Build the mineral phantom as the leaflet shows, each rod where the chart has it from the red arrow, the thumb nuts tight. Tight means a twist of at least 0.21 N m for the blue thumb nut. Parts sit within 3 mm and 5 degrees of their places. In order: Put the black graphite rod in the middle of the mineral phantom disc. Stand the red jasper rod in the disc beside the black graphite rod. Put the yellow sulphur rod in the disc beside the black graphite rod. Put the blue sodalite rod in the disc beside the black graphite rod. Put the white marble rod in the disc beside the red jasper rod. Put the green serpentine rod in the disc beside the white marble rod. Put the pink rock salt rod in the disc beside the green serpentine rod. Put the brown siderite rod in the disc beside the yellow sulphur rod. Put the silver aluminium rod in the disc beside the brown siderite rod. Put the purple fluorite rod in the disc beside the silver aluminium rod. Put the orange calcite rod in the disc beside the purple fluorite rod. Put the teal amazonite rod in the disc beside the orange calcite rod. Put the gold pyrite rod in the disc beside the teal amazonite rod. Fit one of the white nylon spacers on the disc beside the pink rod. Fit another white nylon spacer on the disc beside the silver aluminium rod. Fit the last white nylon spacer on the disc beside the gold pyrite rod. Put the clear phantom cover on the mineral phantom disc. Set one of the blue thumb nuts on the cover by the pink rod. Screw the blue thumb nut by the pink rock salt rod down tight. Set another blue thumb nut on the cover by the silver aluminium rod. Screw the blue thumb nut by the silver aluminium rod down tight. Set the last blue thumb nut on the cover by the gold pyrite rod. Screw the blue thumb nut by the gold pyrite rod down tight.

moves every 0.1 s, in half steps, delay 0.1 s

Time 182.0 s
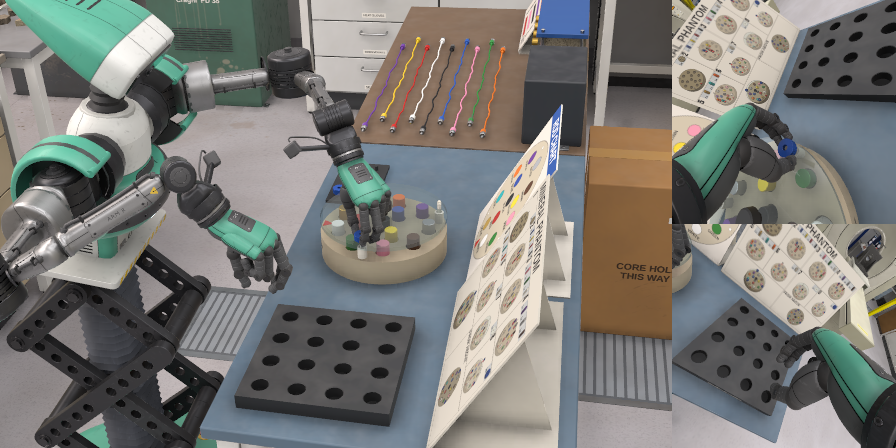C531 R460713564500600500598500480031t515524624i523570625m506570625r490540566l478539559e361695542 L502734630500600501456499590020t515470624i524435625m506435626r490460560l479460555e469694733

L500498498498610500500t500485495m500510496r500499497l500500498
L498498499499614502500t500485496i499509498m500509497l500499498
L498498499499614502500t500485496m500508497e501502399
L498498500500612500500t501486496i499507498
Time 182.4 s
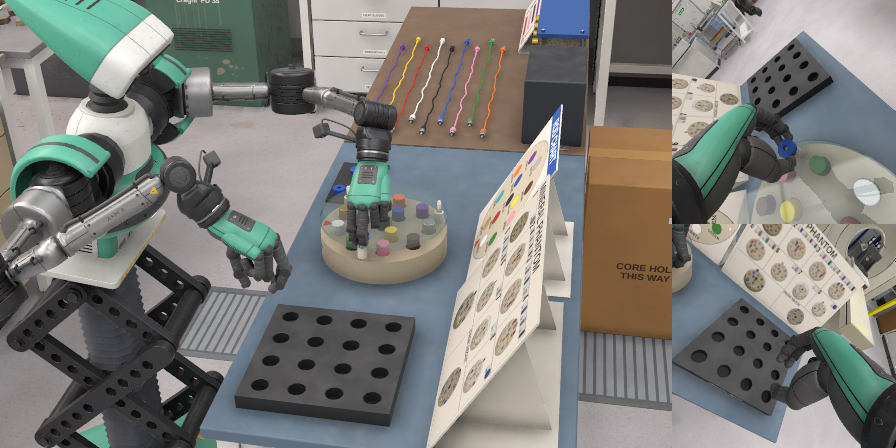C531 R460713564500600500598500480031t515524624i523570625m506570625r490540566l478539559e361695542 L502734630499600500530500595020t514471624i524436625m506436626r491459557l479460552e470701724

L498496500500584498500t501493498i499503499m500503499
L496496501500542500500t501500500i500499500m500499500l500501501
L499498502500486500500i500498500e503496522
L499498502502434500500t500500499i500497500m500498500
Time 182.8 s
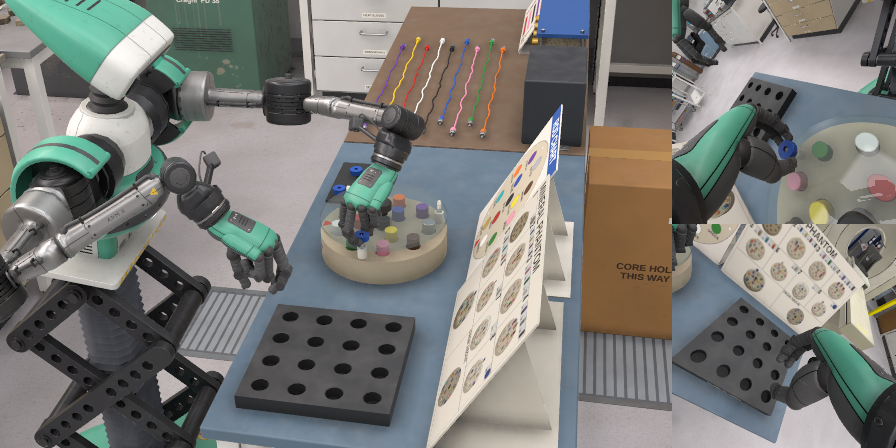C531 R460713564500600500598500480031t515524624i523570625m506570625r490540566l478539559e361695542 L502734630499600500570501572023t514473625i524436625m506435626r491459557l479460552e468698706

L499500504501400498500t500500499i500497500m500497500
L499500502500386498500t500502500i500496500m500496500
L500500500498384499500t501504500m500495499r500501502l500500503e497476593
L500500500498388500500i500497500r500501506
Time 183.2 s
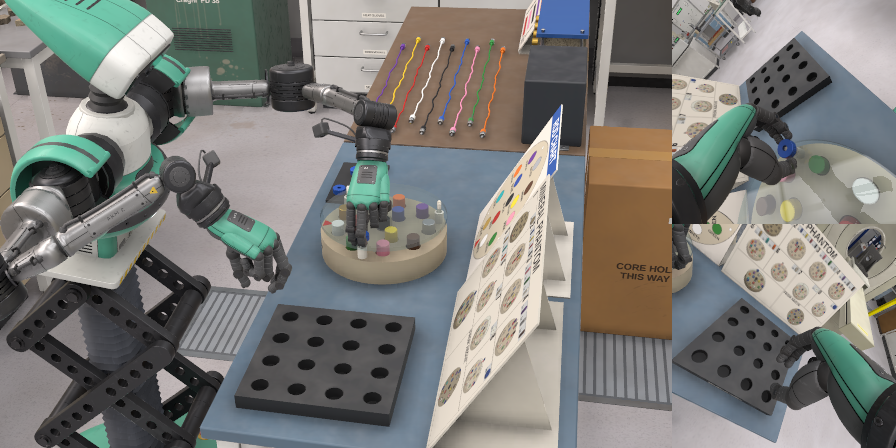C531 R460713564500600500598500480031t515524624i523570625m506570625r490540566l478539559e361695542 L502734630500600501511499599028t514474624i524432625m506431626r491459557l478460552e470699724

L498498499498392500500t501502500m500499500
L498500499498394499500l500500502
L500498500500396498500r500500502e499476488
L500498500500392498500r500500502l500500502
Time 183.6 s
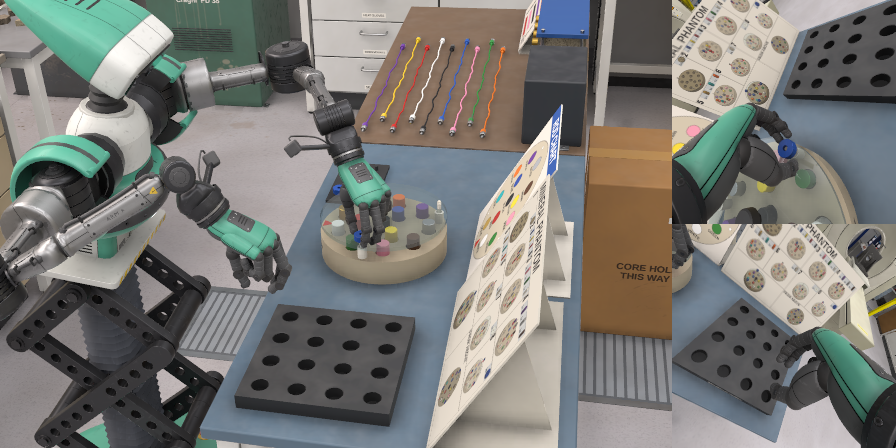C531 R460713564500600500598500480031t515524624i523570625m506570625r490540566l478539559e361695542 L502734630499600500441499581033t515477624i524429625m506429626r491460563l478460556e469691733

L500498498500384498500
L500500498501380498500r499500502l501500502
L500500498502378500500i500501500m500502500l501501502e494474397
L500500500502378500500t500496500i500505500m500506500e486474388
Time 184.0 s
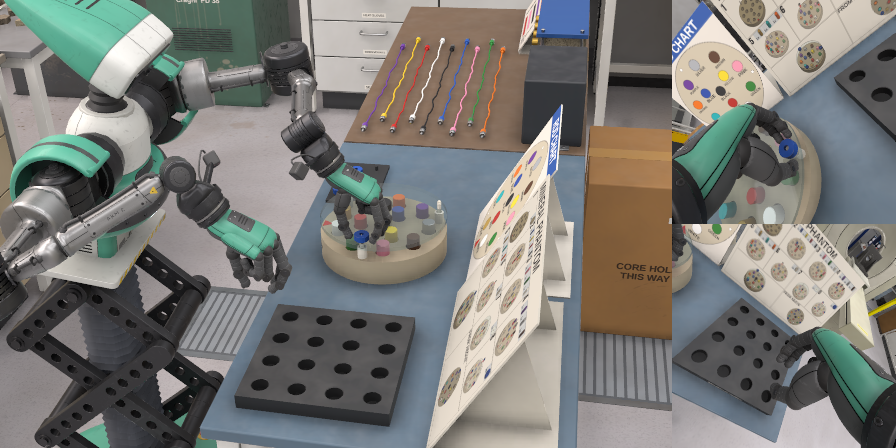C531 R460713564500600500598500480031t515524624i523570625m506570625r490540566l478539559e361695542 L502734630499600499401500515032t515477624i524429625m506430626r490460565l479461558e469687722

L500498500502380500500l500500501
L498498500504412499500t500496500i500505500m500506500
L498498500502456500500t500499500i500505500
Lt501493498i499504499m500504498r500500499
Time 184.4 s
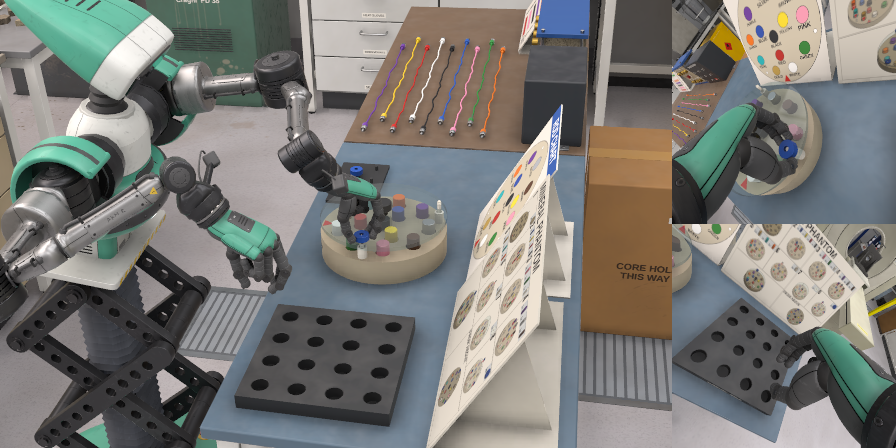C531 R460713564500600500598500480031t515524624i523570625m506570625r490540566l478539559e361695542 L502734630500600499414500448024t515474624i524434626m506435626r490460566l479461559e466685702

L499500502t502482495i498508498m500509496r500500497l500500498
Lt503474491i498511496m499512494l501500497
Lt503476492m499511495r500500497
L500500500502502500500i499512496m499512495r500500497l501499497
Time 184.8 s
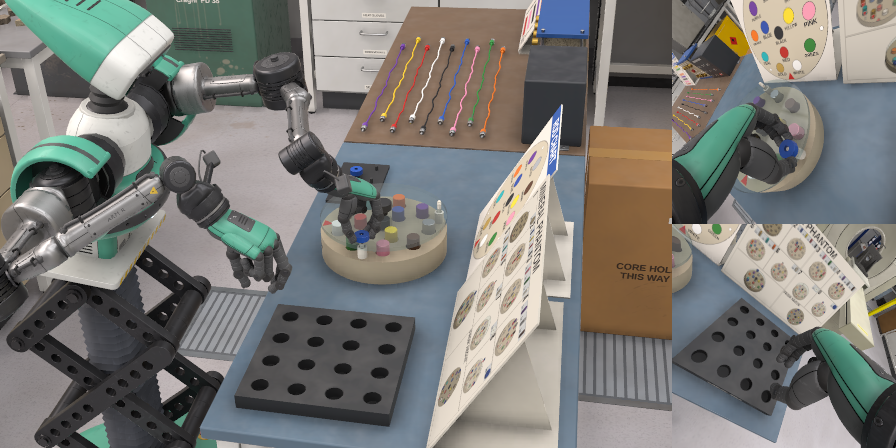C531 R460713564500600500598500480031t515524624i523570625m506570625r490540566l478539559e361695542 L502734630500600499415500447020t515471624i523436625m506437625r490460563l479461557e466685701

L500500500500534500500m500511496
L500500500500578500500t502479493m500510496r500500497l500499498e514488571
L500500502500610500500t502480494i498510497r500499497l500500498
L500500502500620500500t501482494m500509496l500500498
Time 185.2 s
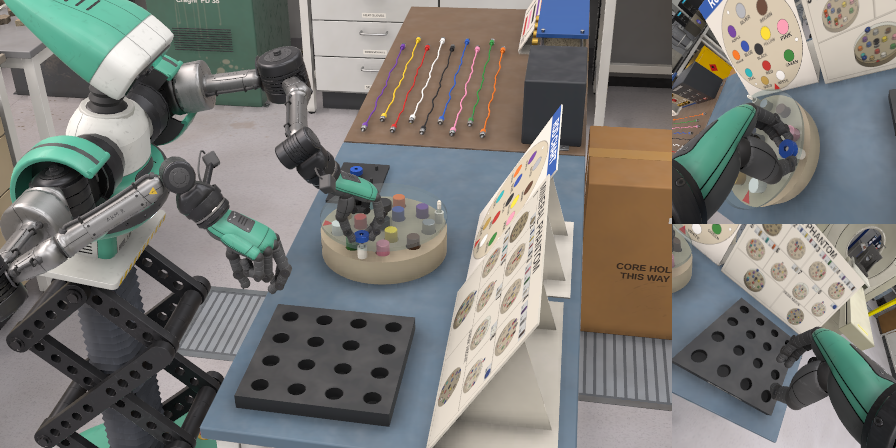C531 R460713564500600500598500480031t515524624i523570625m506570625r490540566l478539559e361695542 L502734630500600500403500478019t516471624i524436625m506437625r490460560l479460554e467685707

L500500500499622502500t500482495i498509497m500508497r500499497l500499498e508516603
L498500500499622502500t500483495l500499498
L498500500498616500500t499484495r500499498
L498500500498610500500l500499499
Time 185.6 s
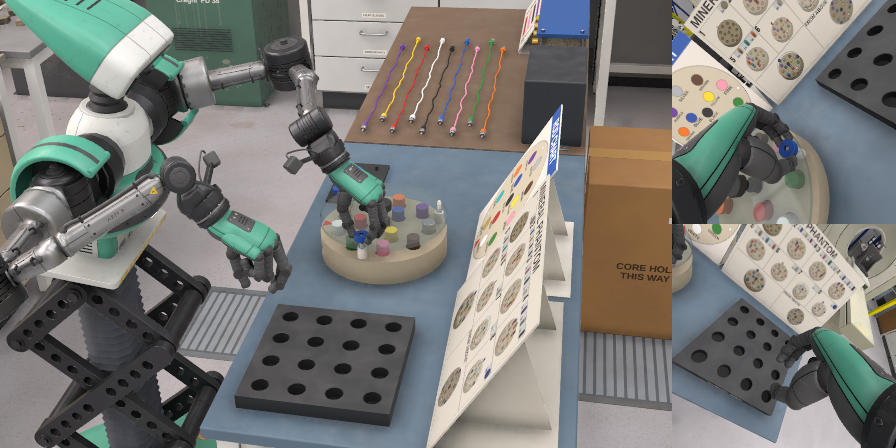C531 R460713564500600500598500480031t515524624i523570625m506570625r490540566l478539559e361695542 L502734630500600500418499557020t516471624i524435625m505437625r490459557l478459552e469687727

L498500500498608500500t499485496r500498499
L498500500498606500500e502538501
L498500500499606502500
L498500500500610502500
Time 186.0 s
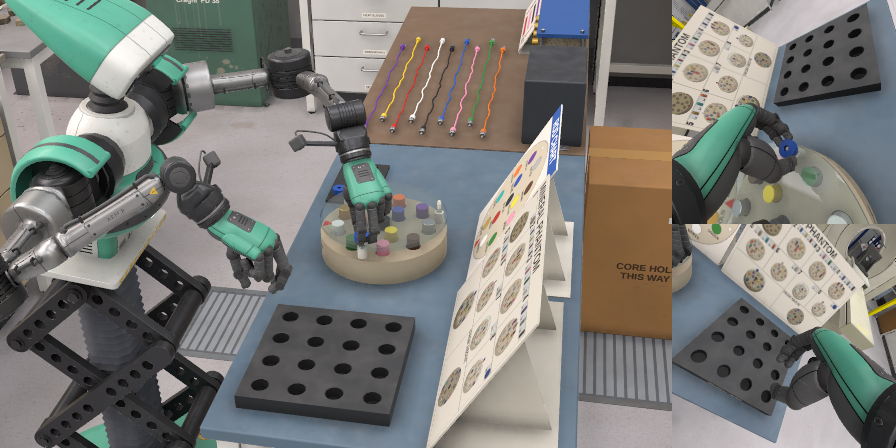C531 R460713564500600500598500480031t515524624i523570625m506570625r490540566l478539559e361695542 L502734630501600500477500597020t515471624i524435625m505437625r490457556l478458551e469694733

L498500499500614502500
L498500500499614502500
L498500500499610502500t500487496i499508498m500507497
L496500501500576500500t500494499i500503499m500503499
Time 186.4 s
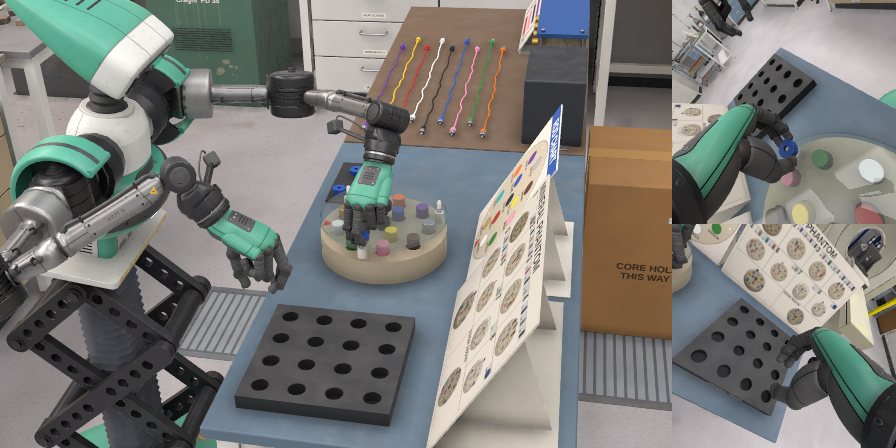C531 R460713564500600500598500480031t515524624i523570625m506570625r490540566l478539559e361695542 L502734630500600500551500586020t515471624i524436625m505437625r490457556l478458551e470700718

L496500499t501500500i500499500m500499500
L498500500502474500500t501500500i500498500e506498534
L500500500500426500500t500501499i500497500m500497500
L499500502500394500500t500501499i500497500m500497500
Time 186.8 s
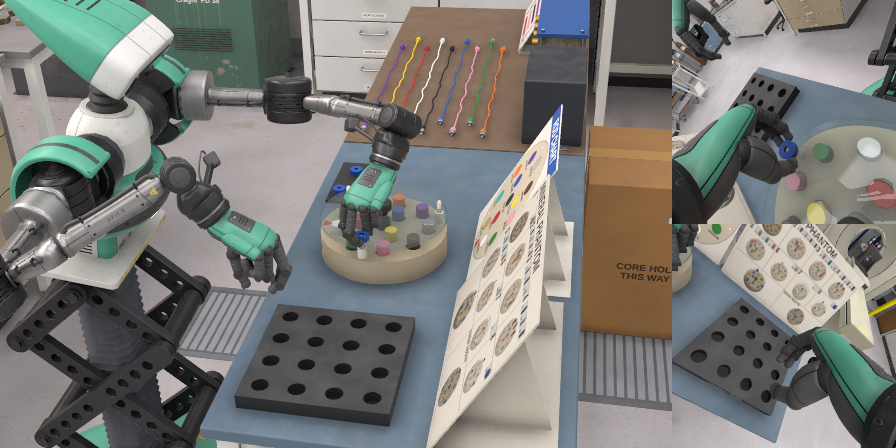C531 R460713564500600500598500480031t515524624i523570625m506570625r490540566l478539559e361695542 L502734630500600501560500580024t515474624i524434625m505435625r490457556l478458551e469698708

L498498500500386500500t501503500i500496500m500496500e502490613
L498498499498386499500m500496500r500501501l500501501
L498498499498390499500r500501502l500500503
L498498499498392499500t500501500m501498500r500502506l500501504
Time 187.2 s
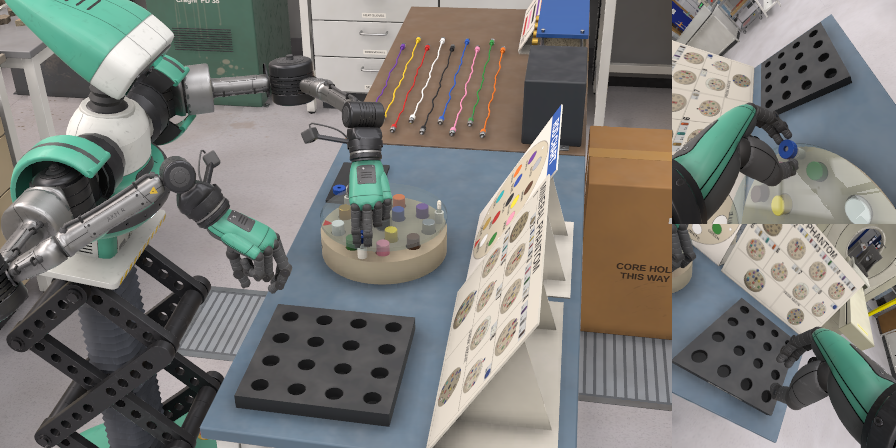C531 R460713564500600500598500480031t515524624i523570625m506570625r490540566l478539559e361695542 L502734630500600501489499599031t515476624i524430625m505431625r490458557l478458552e470697728

L498498500498394499500r500501504l501502506
L498500499498394499500r500503504e500476482
L498500499500390498500r500502503l500501502
L500500498500384500500r500501503l500500502
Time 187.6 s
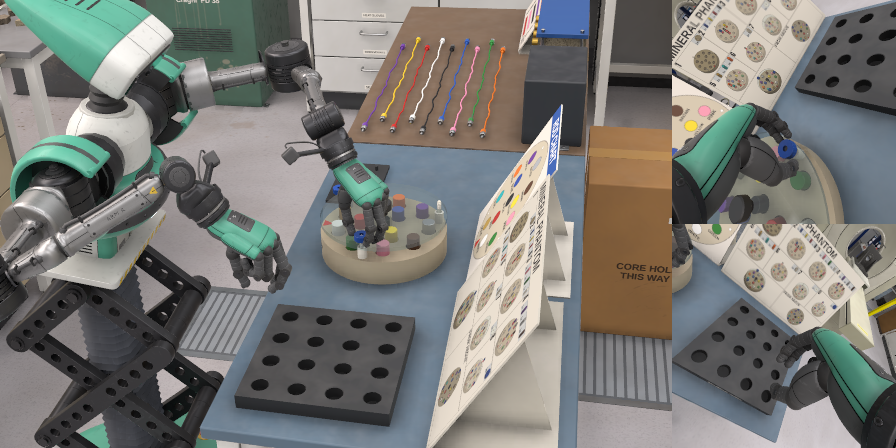C531 R460713564500600500598500480031t515524624i523570625m506570625r490540566l478539559e361695542 L502734630499600500425500566032t515477624i524430625m506430625r490460562l478460558e469690731

L500500498500380500500e498472412
L500500498502378500500t500499500i500501500m500502500r500499503e491474393
L500498500504378499500t500496500i500504500m500505500l501501501e483478385
L498498500504388499500m500505500
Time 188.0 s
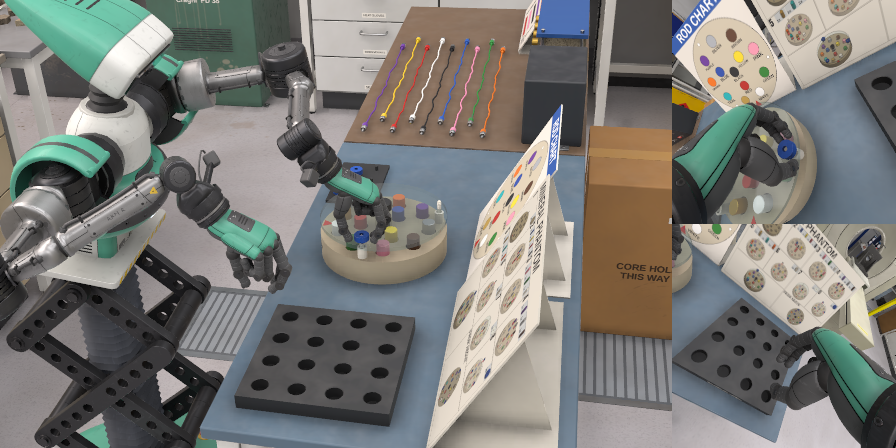C531 R460713564500600500598500480031t515524624i523570625m506570625r490540566l478539559e361695542 L502734629499600499400499490031t515476624i524431625m506431625r490460565l478460559e469685716

L498498500501462498500t500496500i500504500m500505500
L498500500502550500500t500497500i500504500m500504500e508496543
L499500504500606500500t499497500i500504500m500501499
L499500504500620500500i499501500m500503499r500500499e512506606
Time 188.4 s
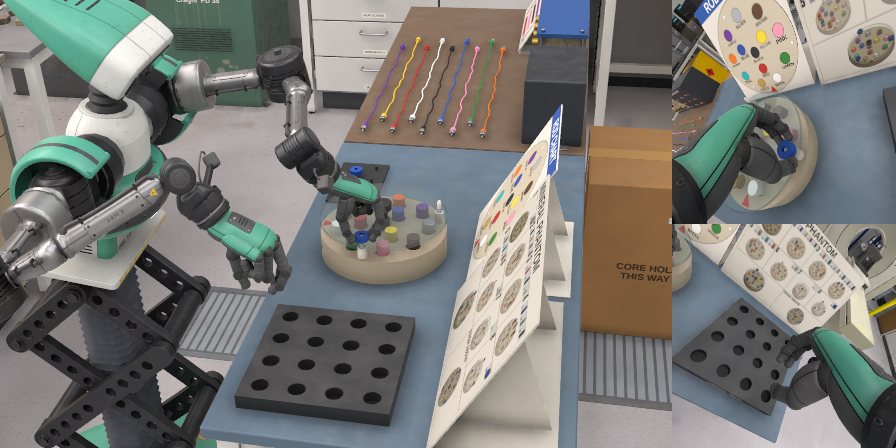C531 R460713564500600500598500480031t515524624i523570625m506570625r490540566l478539559e361695542 L502734629500600500402500481023t516473624i524436625m506435626r490460566l479461560e467684708

L498498500500622500500t500485496i499505498m500507497r500500498l500499498
L498498499500622502500t502476491i498511496m499512495r500500497l501500497
L498500499499618502500r500500497e500530568
L500498500498612500500t502478493i498512497m500512496r500500497l501500497
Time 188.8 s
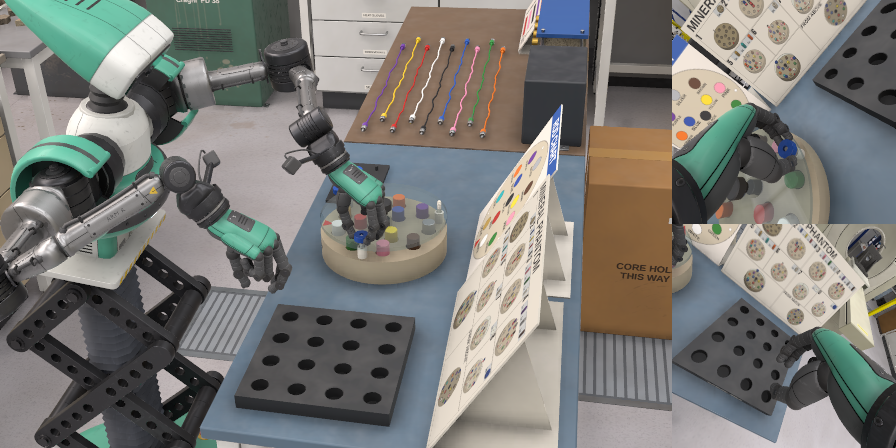C531 R460713564500600500598500480031t515524624i523570625m506570625r490540566l478539559e361695542 L502734630500600501420499560019t516470624i524436625m506436625r490460564l479461558e469687727

L500496498498606500500t501479493i498511497r500500497
L500498498498606500500r500500497l500500498
L498498499498608500500t501481494i499509497m500510496r500500497l500500498
L498498499498612500500t501483495i499508498m500508497r500500497l500500498
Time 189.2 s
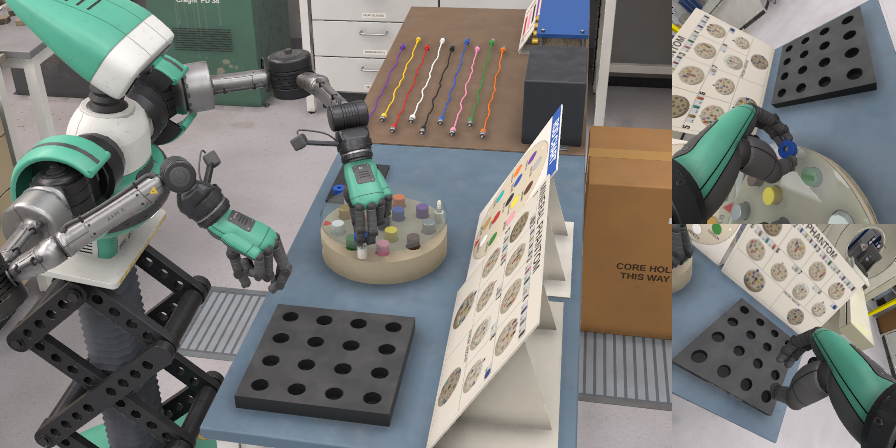C531 R460713564500600500598500480031t515524624i523570625m506570625r490540566l478539559e361695542 L502734630499600500481499598019t516471624i523437625m506437625r491461561l479461555e469694732

L498498499500614500500t500485495i499507498m500507497l500499498
L498498499500614500500t500486496i499506498r500499498l500499498e497500390
L498498499500606500500t500489497i499504498m500505498
L498498499500568500500t500496500i500501500m500502500r500500501l500501500
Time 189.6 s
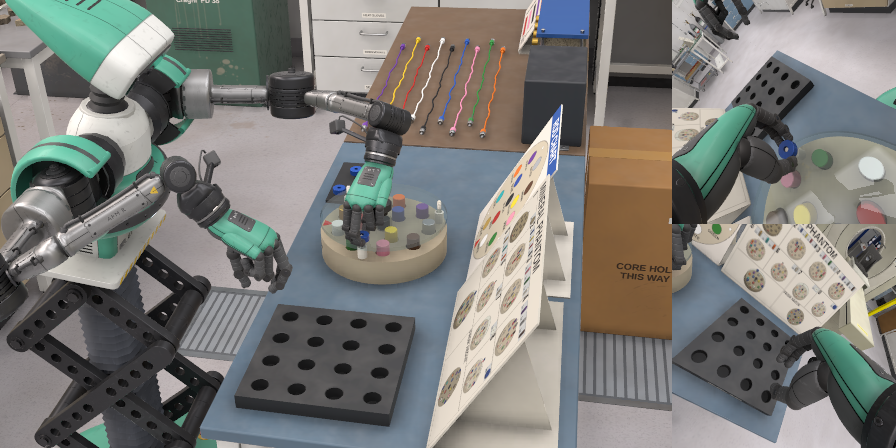C531 R460713564500600500598500480031t515524624i523570625m506570625r490540566l478539559e361695542 L502734630500600500554500584020t516472624i524437625m507437625r491460558l479460552e470700716

L498500499500520500500t499500500i500499500m500499500l500501501
L498498500502462500500t499500499m500498500
L499500502504420499500t499500499i500498500m500497500e511506600
L499500504502394500500t500500499i500497500m500497500
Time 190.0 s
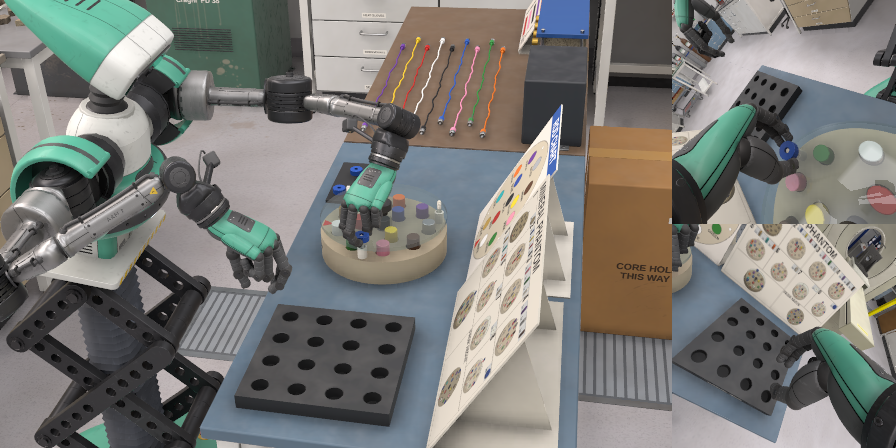C531 R460713564500600500598500480031t515524624i523570625m506570625r490540566l478539559e361695542 L502734629499600500557500582024t515475624i524436625m507436625r491460559l479461553e469699709

L499498502500386498500t501503500i500495500m500494500r500500501l500500501
L498498500500386498500i500495500r500500503l500500503
L498498500498390499500t500502500r499500503e493452557
L500500500498394500500l501501503
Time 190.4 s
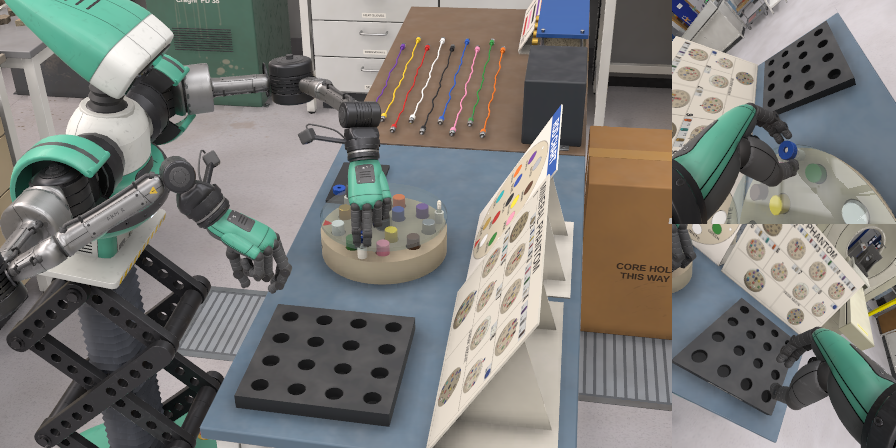C531 R460713564500600500598500480031t515524624i523570625m506570625r490540566l478539559e361695542 L502734630500600501484499599032t516477624i524431625m507430625r491461561l478461555e470697729

L500500500500396500500r500500502l501501502e498466499
L500500500500394500500r500500502l500500502
L500500500500388498500t499500500r500500502l500500502
L500500500501382498500r500500502
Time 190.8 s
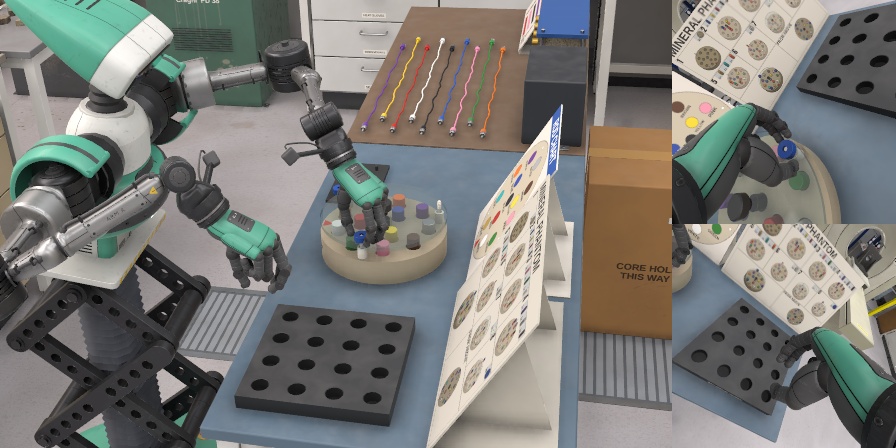C531 R460713564500600500598500480031t515524624i523570625m506570625r490540566l478539559e361695542 L502734630499600499423500564033t516477624i524430625m507429625r490461564l479462558e469689731

L500498498502378500500l500500502
L500500500502376500500t500498500i500502500m500503500r500499502e491478391
L500498500502378500500t500496500i500504500m500505500
L500498500504388499500
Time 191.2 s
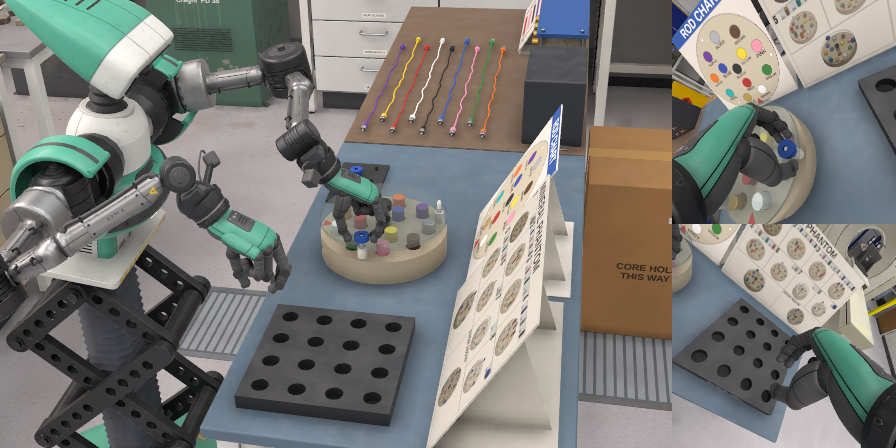C531 R460713564500600500598500480031t515524624i523570625m506570625r490540566l478539559e361695542 L502734629500600498401500486031t515476624i524431625m507431625r490460566l478461560e468685715

L498498500504428499500t500497500i500504500m500505500e482502424
Lt500497501i500504501m499500500
Li500504500
L497500503500500502500t500496500i499500500m500500499
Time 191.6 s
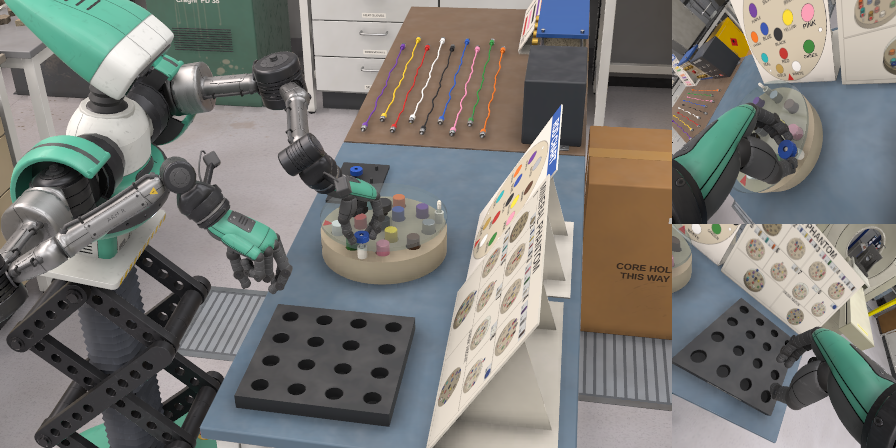C531 R460713564500600500598500480031t515524624i523570625m506570625r490540566l478539559e361695542 L502734629501600500415501447024t515473625i524435626m506433626r490460566l478461560e465685701

Lt500494498i499504498m500505498r500500499l501499499
L500500500500528502500t501485495i498509497m500510497r500500497l501499498
L500500502500574500500t502479493i498514496m499513496l501500497
L499498502500608500500t502479493r500500497l501500497e518492605
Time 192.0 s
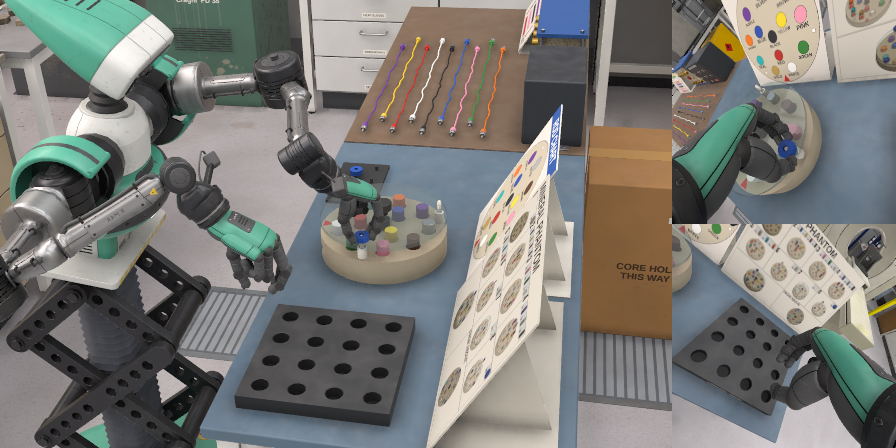C531 R460713564500600500598500480031t515524624i523570625m506570625r490540566l478539559e361695542 L502734629500600500410500457021t515471624i523435625m506435625r490460565l479461558e466685702

L499498502500620500500t501485496i499509498m500507498r500500497
L498500500500622500500t500484495i499510497m501507497r500500497l500500497
L498500500498622500500t499483494m501508497r500500497e503524594
L498500500498618500500t499482494r500500497l500500498
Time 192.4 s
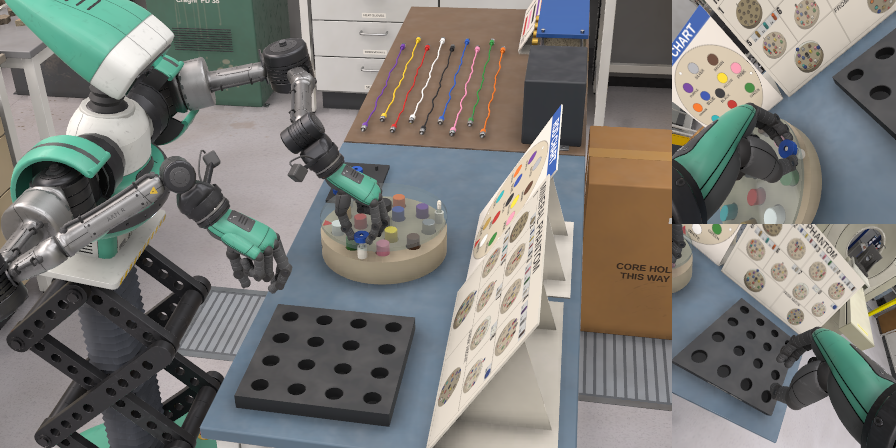C531 R460713564500600500598500480031t515524624i523570625m506570625r490540566l478539559e361695542 L502734630500600501407500537020t517471624i524436625m506436625r490460561l479461555e469686722

L498500500498612500500t499483494r500499497l500499498
L498500500499608502500t499484495i498509497l500499498
L500500498499606502500t500485495m500508497r500499498l500499498
L500500498499606502500
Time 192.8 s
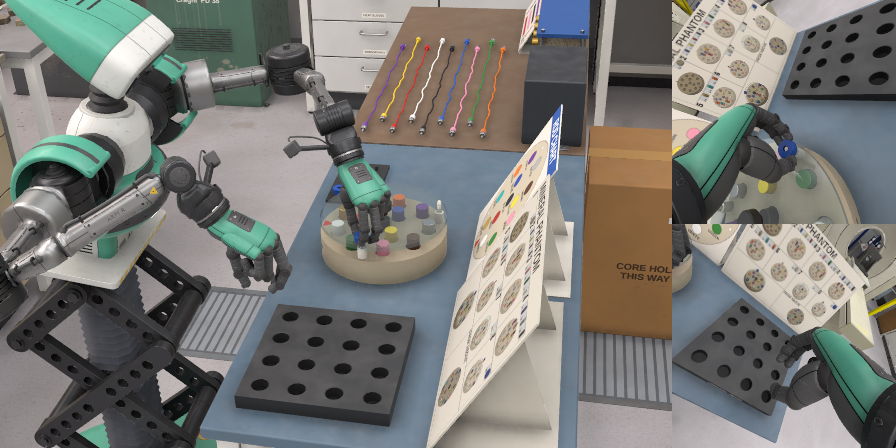C531 R460713564500600500598500480031t515524624i523570625m506570625r490540566l478539559e361695542 L502734630500600501459499591020t515471624i524436625m506435625r490459558l479460552e469692733

L500498498498610500500r499499499l500499499
L500500498498614500500t501483495r499499499e504522421
L500500498500612500500
L500500498500608500500r500499499
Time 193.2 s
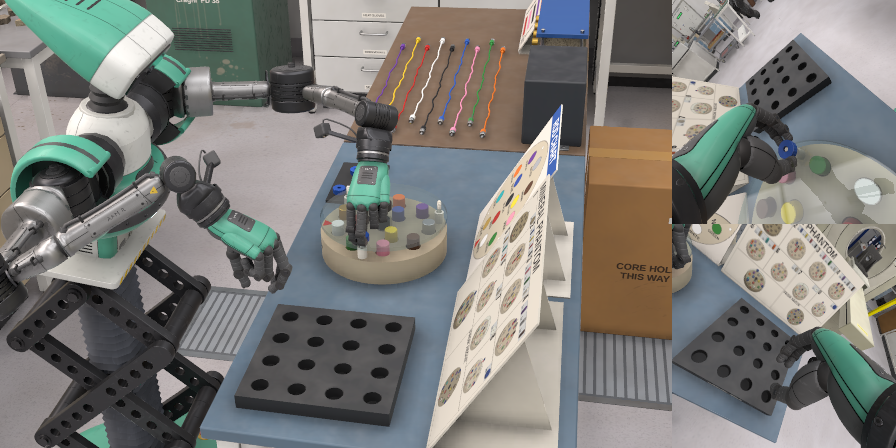C531 R460713564500600500598500480031t515524624i523570625m506570625r490540566l478539559e361695542 L502734630500600500532500595020t515471624i523437625m506436625r490458557l478459551e470699724

L498500499500580500500t500492498i500504499m500503499
L498500499500540500500t499500500i500499500m500499500r500501500
L500500498502484500500t499501500r500501501
L500500500502434500500t499501500i500498500m500497500e513506581
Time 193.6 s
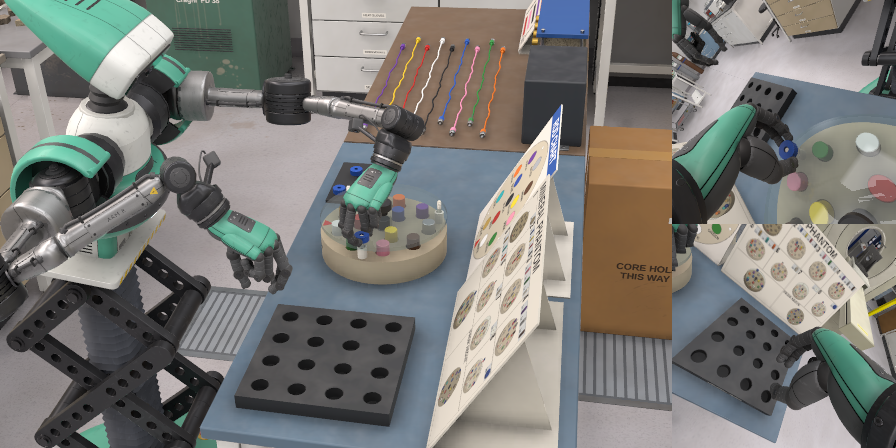C531 R460713564500600500598500480031t515524624i523570625m506570625r490540566l478539559e361695542 L502734630499600499570501572022t516474624i524436625m506436625r490458556l478459551e468698706

L500502502502400500500t499500499i500497500m500497500
L499500502500388500500t500502499i500496500m500496500
L498500500500386500500m500497500e497476591
L498498500498390499500t500502500m500497500r500500501l500501501
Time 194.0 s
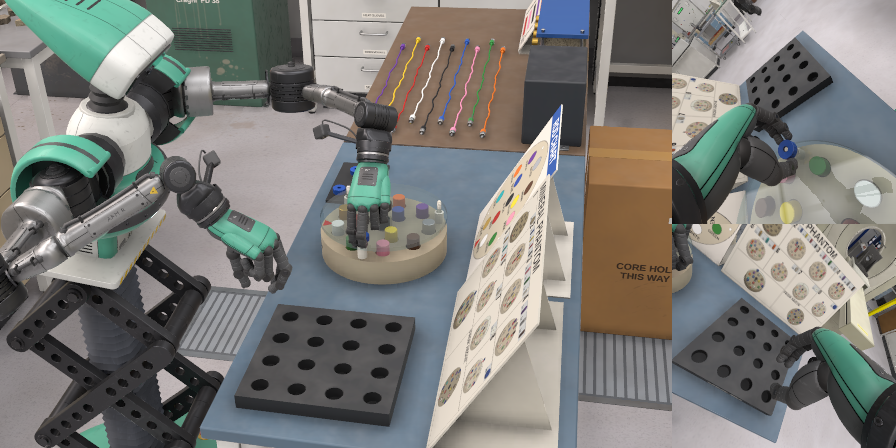C531 R460713564500600500598500480031t515524624i523570625m506570625r490540566l478539559e361695542 L502735630499600501511499599028t515475624i524432625m506432625r490459557l478459551e470699724

L498498500498392499500i500498500r500500503l500500503
L498498500500394498500r500501504l500501503
L500498498500394500500l501501506e500474484
L501498498500390500500r500501505
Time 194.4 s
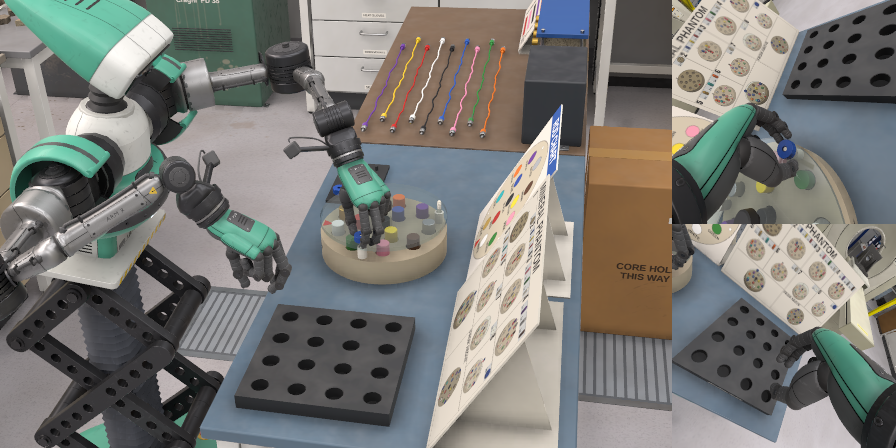C531 R460713564500600500598500480031t515524624i523570625m506570625r490540566l478539559e361695542 L502735630499600500441500581032t515477624i524430625m506430625r490459560l478460554e469691733

L502500500500384500500
L502498500501380498500r500499503l500500502
L500498500503378497500r500500502e492472397
L500498498504378499500t500495500i500504500m500504500e484474387
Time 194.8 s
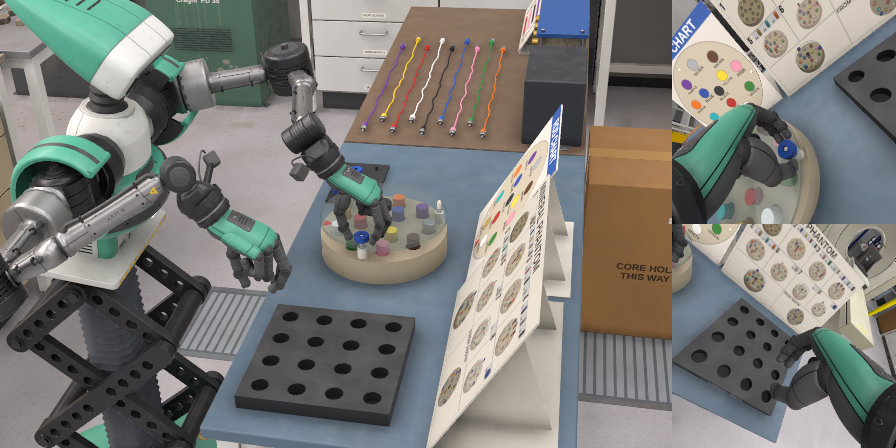C531 R460713564500600500598500480031t515524624i523570625m506570625r490540566l478539559e361695542 L502735629499600498401500515032t515477624i524430625m506430625r490460565l479460559e469688722

L500498500504380499500t500492500
L498500500502444500500t500497500m500504500
L498500500502534500500t500501500i500504500m500504500e505494530
L501498504502600500500t501500500i500501500m500501500
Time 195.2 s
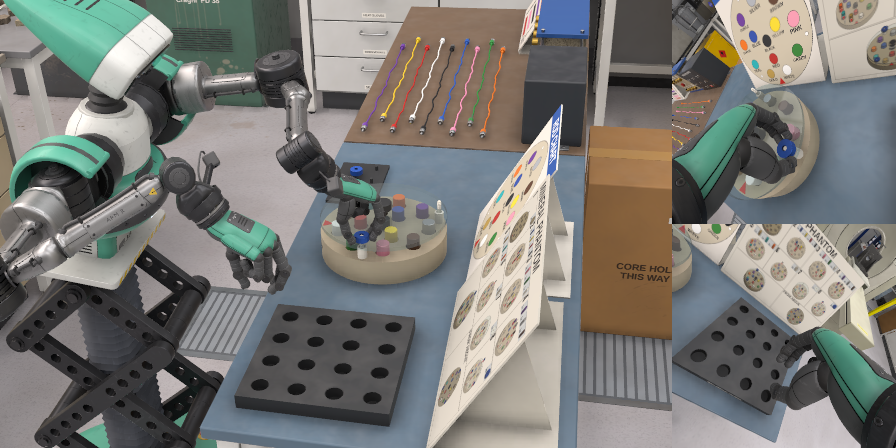C531 R460713564500600500598500480031t515524624i523570625m506570625r490540566l478539559e361695542 L502735629500600499408500461024t515472624i524433625m506433625r490460566l478460559e466685704

L499498504502620500500t501488497i499505499m500506498r500499499l501500499
L498498500500622500500t502479494i499508497m499509496r500500497l501500497e508516603
L498498499500620500500t501477492i498511496m499511495
L500498500498616500500t501476492i498512496m499512495r500500497
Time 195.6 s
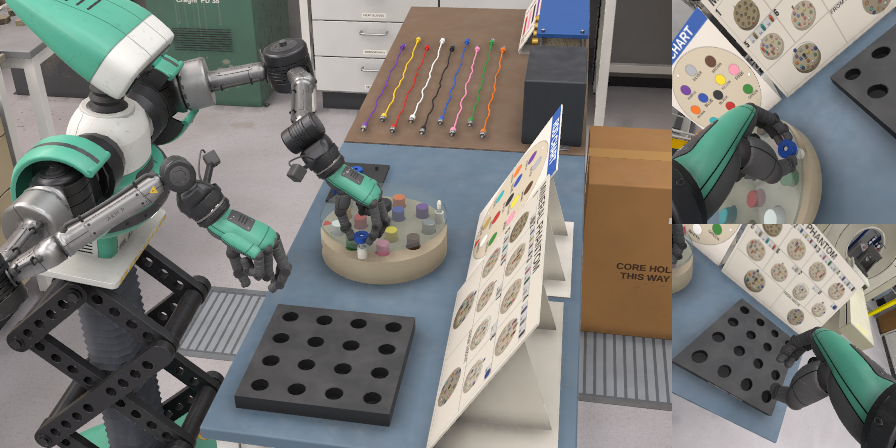C531 R460713564500600500598500480031t515524624i523570625m506570625r490540566l478539559e361695542 L502735630500600500408500539021t516471624i524435625m506435625r490460564l479460557e469686722

L500498500499612502500t502475491i498512496m500513495r500500497l500500498
L500498500499608502500l500500498e500534525
L500498500498606500500i499513496r500500497l500500498
L502498500498606500500t502476491i499512496r500500497l500499498
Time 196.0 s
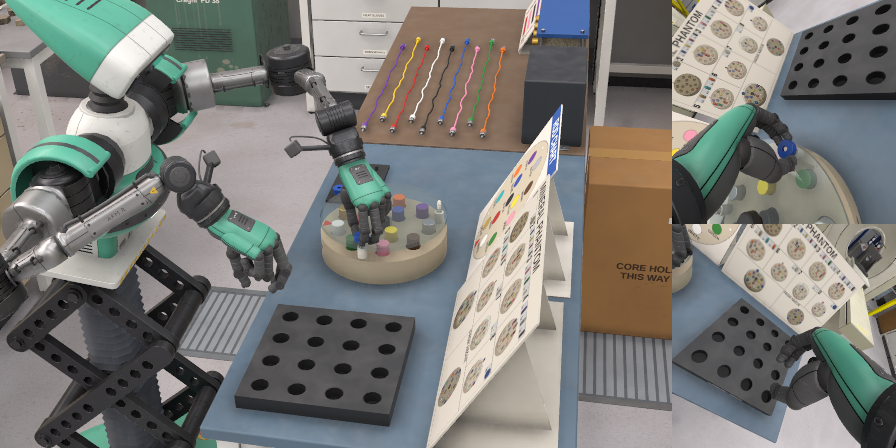C531 R460713564500600500598500480031t515524624i523570625m506570625r490540566l478539559e361695542 L502735630499600501460499592020t516470624i523436625m506435625r490460561l479460555e469692732

L501498498498610500500
L500498498500612500500t501478493i499510497m500510496r500499498l500499498
L500498498500612500500t500479493l500499498
L500498498500608500500t500482494i499508498m500508497
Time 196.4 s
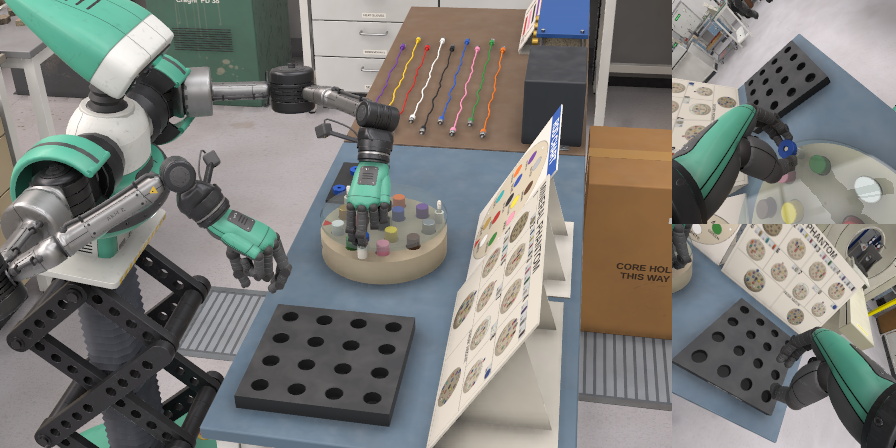C531 R460713564500600500598500480031t515524624i523570625m506570625r490540566l478539559e361695542 L502735630500600500533500594020t516471624i524436625m506436625r490460558l478459553e470700723

L497498497500578500500t500492498i499504499m500504499l501500500
Lt500501500i499500500m499500500r500501501l500501501
L498498499502480500500i500499500m500499500e503496530
L499500502502430500500t499500500i500498500m500497500
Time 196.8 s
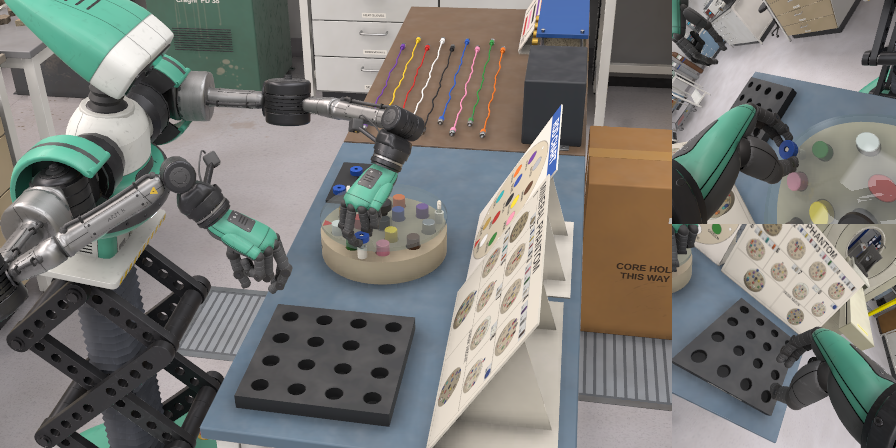C531 R460713564500600500598500480031t515524624i523570625m506570625r490540566l478539559e361695542 L502734629499600499569501572023t517474624i524436625m505436625r491460558l479459552e468699706

L499500504502398500500t499500499i500497500m500496500
L499500502500388500500t500502499i500496500m500496500e503492610
L498498500500386500500
L498500500500390500500t500502500i500499500r500500501l500500501
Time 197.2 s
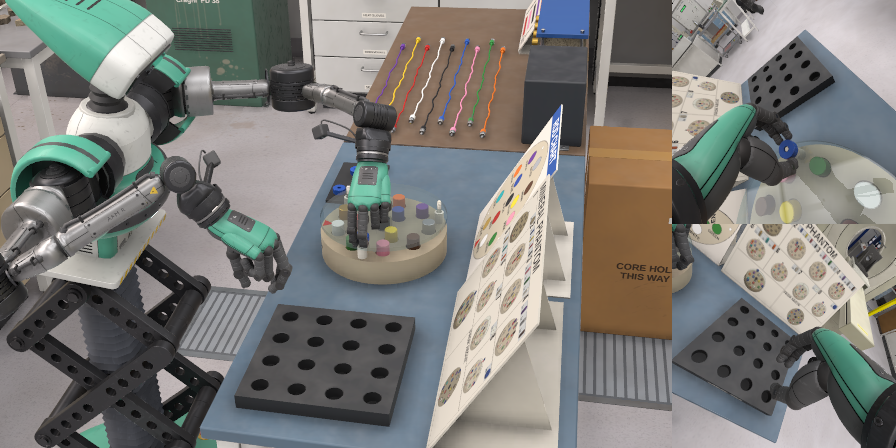C531 R460713564500600500598500480031t515524624i523570625m506570625r490540566l478539559e361695542 L502735630499600500509500600028t516475624i524432625m506432625r491460558l478460553e470699724

L498500499500392498500i500499500m500499500r500500502
L498500500500394498500r499499505l501502503
L498498500500394498500t499500501i500499501m501499501l501502503e499478488
L500498500500390500500i500499501r500500503l501502503
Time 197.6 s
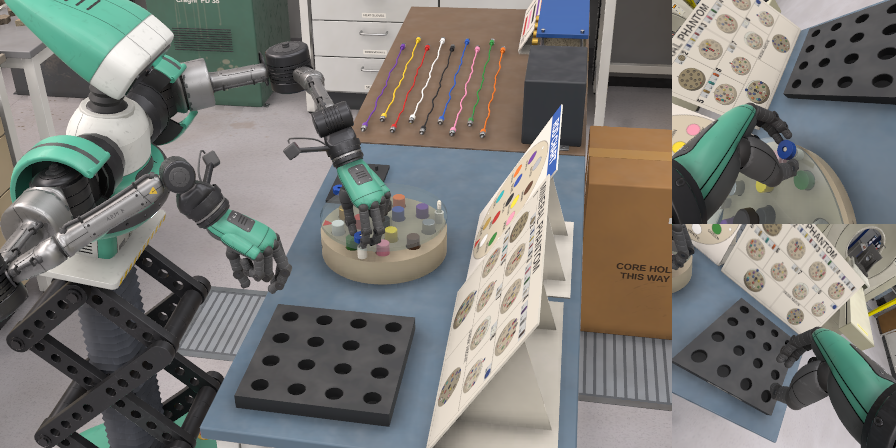C531 R460713564500600500598500480031t515524624i523570625m506570625r490540566l478539559e361695542 L502735630499600500440500580031t516477624i524431625m506431625r490460562l479461555e469691733

L500500498500384500500r500500502l500500502
L501500498501380498500m500499500r500500502l500500502e498472414
L500500500503378497500t500497500i500503500m500503500r500500503l500499503e492470395
L500498500504378499500t500494500i500506500m500506500r500500502e484474387
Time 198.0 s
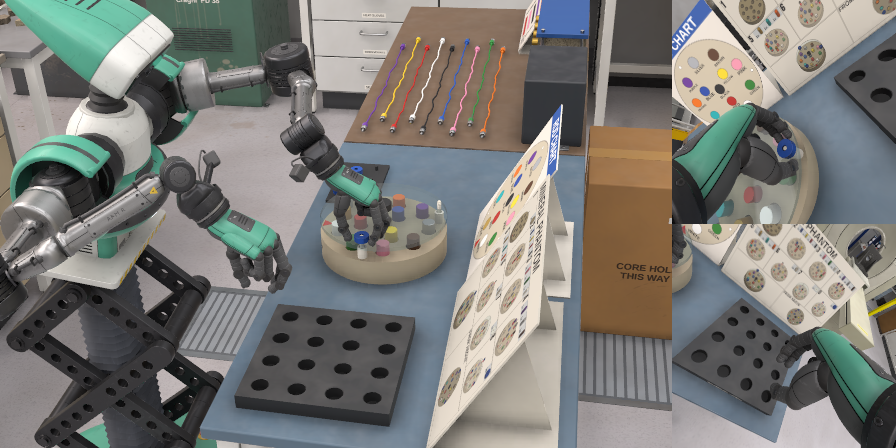C531 R460713564500600500598500480031t515524624i523570625m506570625r490540566l478539559e361695542 L502735629500600499401500513032t515477625i524430626m507430626r490460565l479462558e469688722

L500498500502380500500i500507500
L500498500502414500500t500495500m500505500
Lt501493498i499503499m499504498r500500499l500500499
L497500503502490501500t502485495i498506497m499508496r500500497l501500497
